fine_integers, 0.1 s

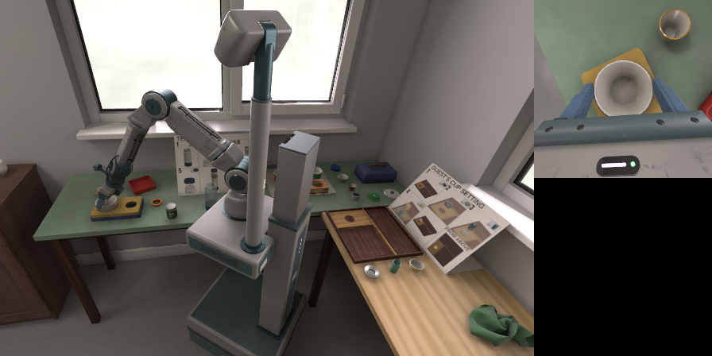R 657 184 72, 50 16 -85, 31 -95 0, 85. Base. Camera -393 771 917, 34 -75 -56, -89 -46 7
65666,18397,7216,-29084,-4598,-8224,8489,0,0,0

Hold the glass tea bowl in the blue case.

65574,18442,7108,-29169,-4643,-8204,9989,0,1,-1
